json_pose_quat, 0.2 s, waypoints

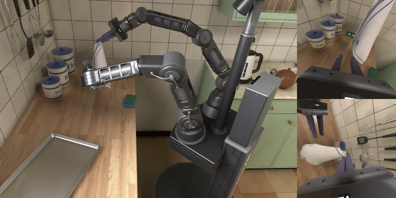R 621 261 367, 60 59 -55, 39 38 84, 2. L 560 374 187, 69 -44 -58, -54 -84 0, 30. Camera -315 967 824, 52 -63 -58, -75 -66 5
{"right": {"position": [0.621, 0.261, 0.367], "rotation": [0.183, 0.343, 0.809, 0.440], "gripper": 0.002}, "left": {"position": [0.560, 0.374, 0.187], "rotation": [0.130, 0.853, -0.248, 0.442], "gripper": 0.030}}

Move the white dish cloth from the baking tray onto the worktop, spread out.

{"right": {"position": [0.621, 0.261, 0.366], "rotation": [0.182, 0.342, 0.810, 0.440], "gripper": 0.000}, "left": {"position": [0.583, 0.372, 0.182], "rotation": [0.115, 0.859, -0.226, 0.444]}}
